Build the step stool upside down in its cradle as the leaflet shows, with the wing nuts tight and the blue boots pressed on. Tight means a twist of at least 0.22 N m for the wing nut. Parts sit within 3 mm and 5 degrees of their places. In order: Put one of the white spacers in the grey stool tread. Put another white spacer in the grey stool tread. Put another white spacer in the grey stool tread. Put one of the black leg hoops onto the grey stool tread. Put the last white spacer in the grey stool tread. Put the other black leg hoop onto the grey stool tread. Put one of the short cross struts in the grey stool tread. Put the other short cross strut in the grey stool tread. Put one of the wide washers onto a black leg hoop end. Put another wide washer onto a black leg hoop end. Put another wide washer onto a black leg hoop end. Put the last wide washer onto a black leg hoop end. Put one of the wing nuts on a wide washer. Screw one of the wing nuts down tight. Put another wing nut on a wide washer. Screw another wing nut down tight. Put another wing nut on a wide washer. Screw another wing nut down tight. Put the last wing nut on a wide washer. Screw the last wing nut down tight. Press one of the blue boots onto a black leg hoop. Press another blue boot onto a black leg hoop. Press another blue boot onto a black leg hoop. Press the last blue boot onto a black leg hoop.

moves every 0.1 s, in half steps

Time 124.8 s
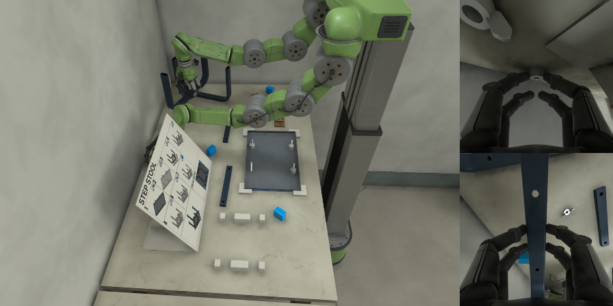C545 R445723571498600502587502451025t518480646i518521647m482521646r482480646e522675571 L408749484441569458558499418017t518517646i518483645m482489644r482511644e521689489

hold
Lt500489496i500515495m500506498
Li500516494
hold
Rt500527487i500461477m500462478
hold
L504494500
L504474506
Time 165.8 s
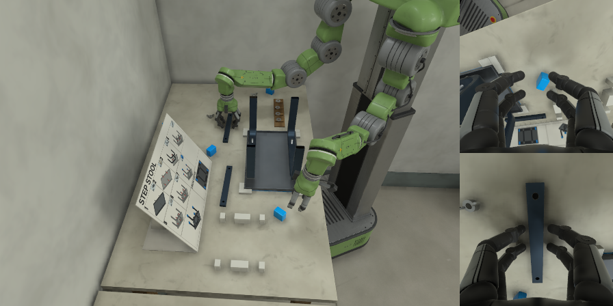C545 R489752547497600502599503488035t519475647i518526647m482526647r482473647e565698565 L550731418484599505463499407037t518527646i518473646m482473646r482527646e613691463

Rt500513500i500487500m500488500r500512500
Rt500506500i500494500m500495500
Rt500500499i500499499m500500499r500502499
Rt500511496i500486495m500486495r500512495
Rt500520491i500474488m500474488r500524489
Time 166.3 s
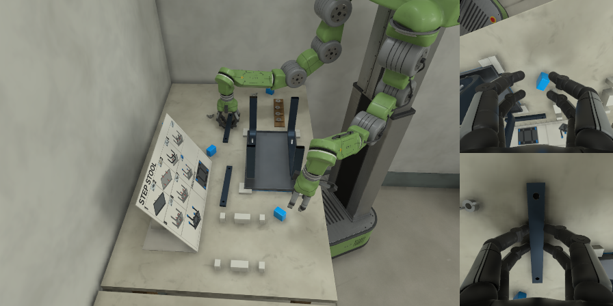C545 R489752547498600502599503488019t519483647i518518647m482518647r482483646e565698565 L550731418484599505463499407037t518527646i518473646m482473646r482527646e613691463

Rt500526487i500466482m500466482r500532483
Rt500524488m500468483
Rr500531484
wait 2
R496478498
R486458495
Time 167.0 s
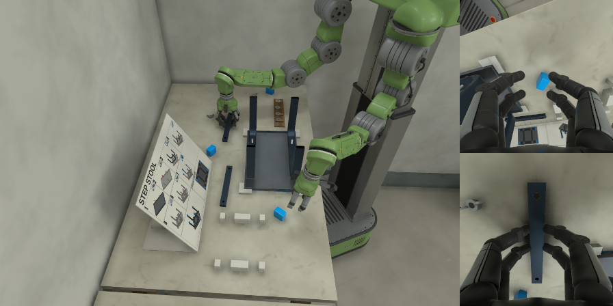C545 R488749546498600502599503488017t519484647i518518646m482517646r482483646e565698564 L550731418484599505463499407037t518527646i518473646m482473646r482527646e613691463

R459456487
R436466479
R432476475
R444482478
R469490488
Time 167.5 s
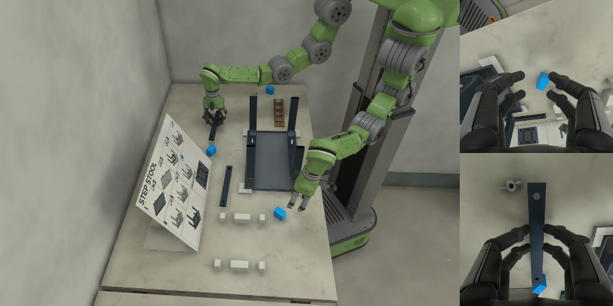C545 R473743541498600502599502488017t519484647i518518646m482517646r482483646e550690560 L550731418484599505463499407037t518527646i518473646m482473646r482527646e613691463

R490494497
hold
hold
R502500500
hold
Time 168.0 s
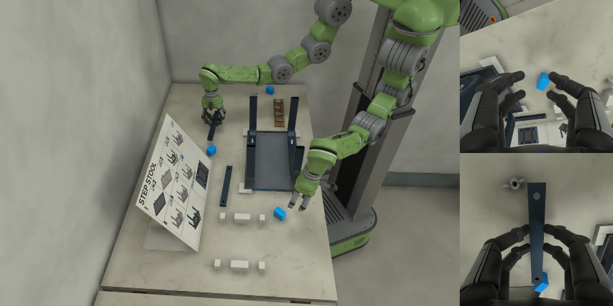C545 R473743541498600502599503488017t519484647i518518646m482517646r482483646e549689560 L550731418484599505463499407037t518527646i518473646m482473646r482527646e614691463

R500498500
R502488502e498488500 L500490502e498490498
R502472502e498474500 L502474502e498474498
R504456502e496460500 L504456502e498460498
R504446502e496452500 L504446502e498452498
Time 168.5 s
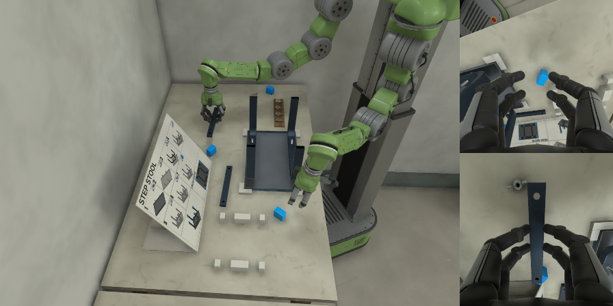C545 R473736541498600502599503488017t519484647i518518646m482517646r482483646e549684560 L550724418484599505463499407037t518527646i518473646m482473646r482527646e614687463

R502444502e496448500 L502444502e496450496
R500446500e496450498 L502448500e496450496
R500450500e496452498 L500452500e498452498
R502458500e498454500 L502460502e498456498
R502470502e498462500 L502470502e500466500
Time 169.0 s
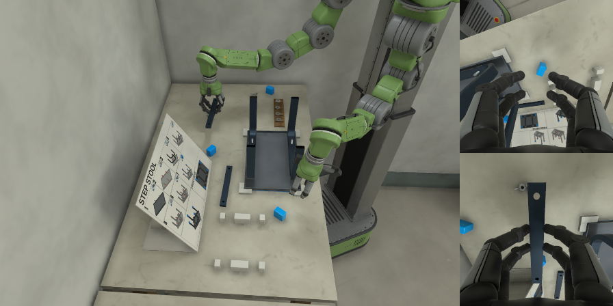C545 R473723541498600502599503488017t519484647i518518646m482517646r482483646e548671560 L550712418484599505463499407037t518527646i518473646m482473646r482527646e613674463

Re498480500
hold
hold
hold
hold
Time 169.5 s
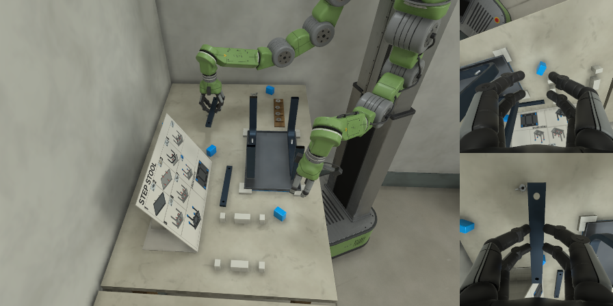C545 R473723541498600502599503488017t519484647i518518646m482517646r482483646e548669560 L550711418484599505463499407037t518527646i518473646m482473646r482527646e613672463

B500501499
B500506493
B500516484
R504496498 B500528473
B501538462
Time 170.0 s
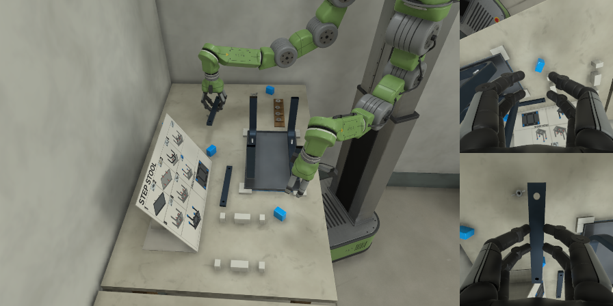C545 R476723544498600501598502482017t519484647i518518646m482517646r482483646e552669558 L546711416484599505457498410037t518527646i518473646m482473646r482527646e613672458

B501547454
B502553448
B502557443
B503559440
B502559441
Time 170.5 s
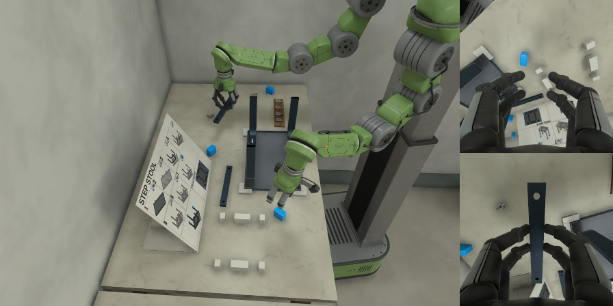C545 R489723545498600502593503463017t519484647i518518646m482517646r482483646e565669546 L532711406485599509440499420037t518527646i518473646m482473646r482527646e605672436

B502556444
B502551448
B502545454
B501536463
B500527474
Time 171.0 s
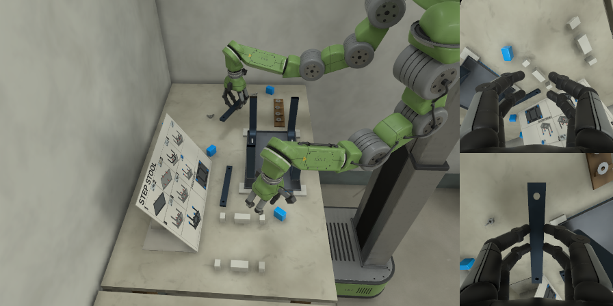C545 R499723546499600503585503448017t519484647i518518646m482517646r482483646e576669533 L518711402487598512427499431037t518527646i518473646m482473646r482527646e595672418

B500515485
hold
hold
hold
hold
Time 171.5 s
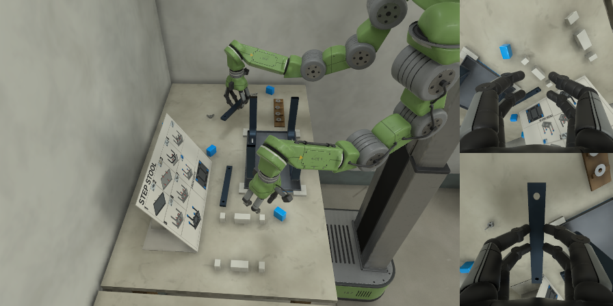C545 R500723547499600502584502446017t519484647i518518646m482517646r482483646e577669531 L517711403487599511426498432037t518527646i518473646m482473646r482527646e594672416

hold
hold
hold
hold
hold
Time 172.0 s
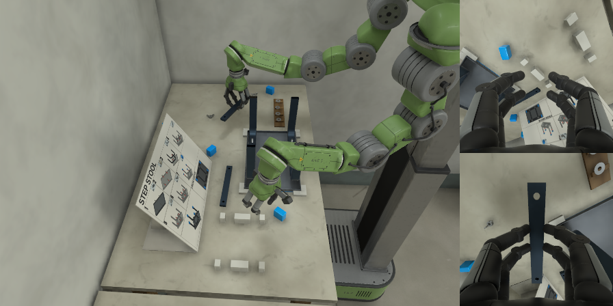C545 R500723546499600503584503446017t519484647i518518646m482517646r482483646e577669531 L517711402487599512426499432037t518527646i518473646m482473646r482527646e594672415

hold
R500470500500512500500
R498438496500524500500
R503406488500534500500
R514392479500538500500
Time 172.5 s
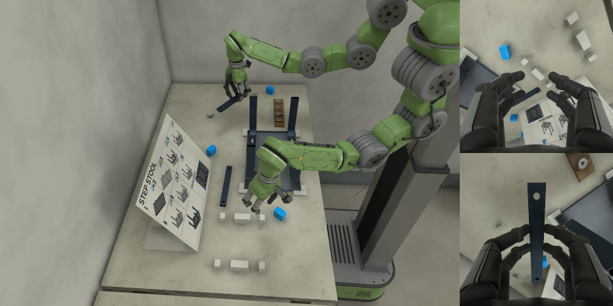C545 R501709545499600503573503431017t519484647i518518646m482517646r482483646e576665531 L517711402488599512426499432037t518527646i518473646m482473646r482527646e594672415

R529394462500536500500
R546410446498534500500
R559432431498532500500
R566456421498532498500
R567480410500532496500
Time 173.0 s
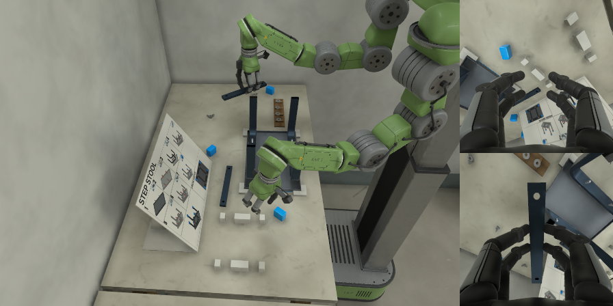C545 R514690529498600503548504413017t519484647i518518646m482517646r482484646e586657525 L517711402488599512426499432037t518527646i518473646m482473646r482527646e594672415

R565500407500532496500e562480467 Le498502500
R559526409498530498500
R552548420498528498500
R549574434498528498500e541552485
R544588446498528498500e543552491 Le498502500
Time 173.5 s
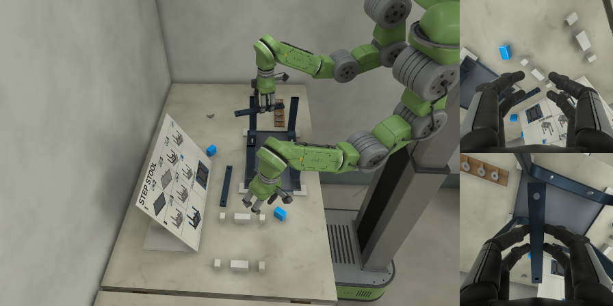C545 R527700509500600503526503403017t519484647i518518646m482517646r482484646e600663518 L517711402487599512426499432037t518527646i518473646m482473646r482527646e593672415

R539600461498526498500
R536604473498526500500
R539602481500526500500
R541594485500526500500
R537574489498522502500
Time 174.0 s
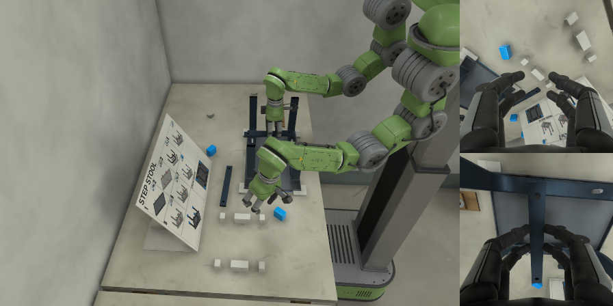C545 R538729501502600503500503400017t519484647i518518646m482517646r482484646e611679518 L517711402487599512426499432037t518527646i518473646m482473646r482527646e593672415

R530552496498516502500
R518530499
R510512501500504500500
R504502502
hold
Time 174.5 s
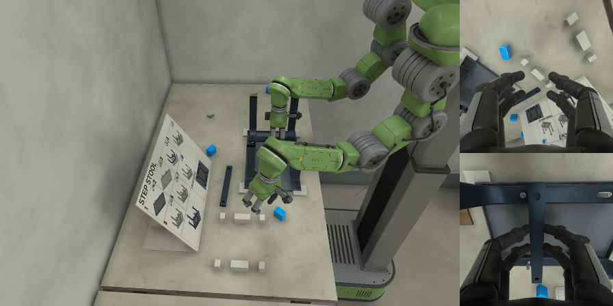C545 R541735501501600503494503400017t519484647i518518646m482517646r482484646e615683518 L517711402487599512426499432037t518527646i518473646m482473646r482527646e593672415

hold
hold
R502498504
R503500508
R503500510
R503500512
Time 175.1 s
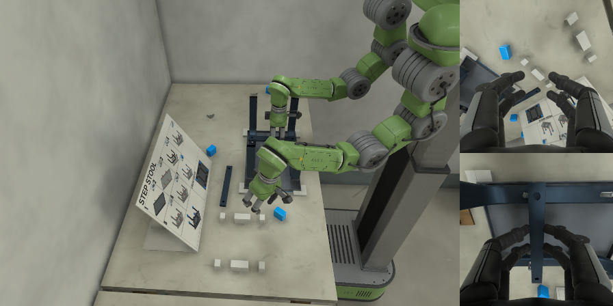C545 R541735502501600503494503400017t519484647i518518646m482517646r482484646e616683519 L517711402487599512426499432037t518527646i518473646m482473646r482527646e593672415

R503500512
R505500512
R505502512
R503502512
R503502510
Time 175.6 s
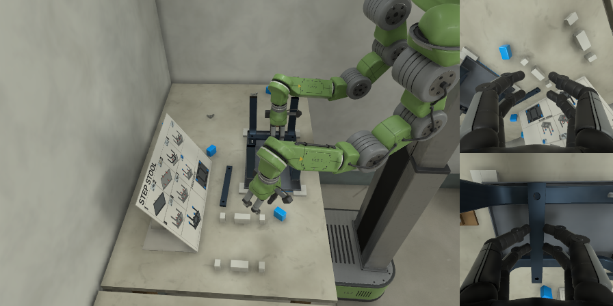C545 R541735505501600503494503400017t519484647i518518646m482517646r482484646e617683519 L517711402487599512426499432037t518527646i518473646m482473646r482527646e593672415

R503502510
R503504510
R503506508
R502508504
R502508500
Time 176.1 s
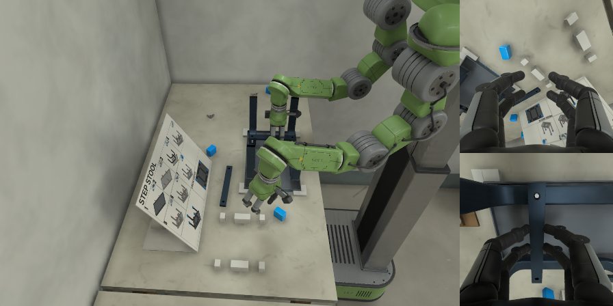C545 R542737507501600503494503400017t519484647i518518646m482517646r482484646e617684520 L517711402487599512426499432037t518527646i518473646m482473646r482527646e593672415

R502508500
R502508500
R502510502
R504508500
R504508500
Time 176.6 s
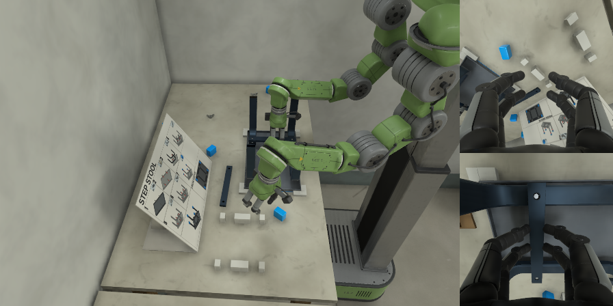C545 R542740507501600503494503400017t519484647i518518646m482517646r482484646e617685520 L517711402487599512426499432037t518527646i518473646m482473646r482527646e593672415

R502508502
R502510502
R504510500
R502508500
R500506500
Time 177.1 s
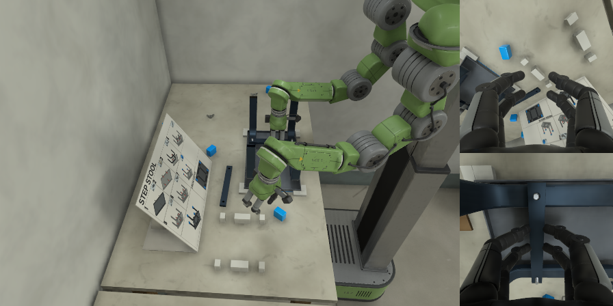C545 R542743507501600503494503400017t519484647i518518646m482517646r482483646e618685520 L517711402487599512426499432037t518527646i518473646m482473646r482527646e593672415

R502504500
hold
hold
Rt500518492i500474488m500475489r500523490 L488512521498510498500
R504502502t500506498i500491497m500491497r500508497 L473528540498520498500
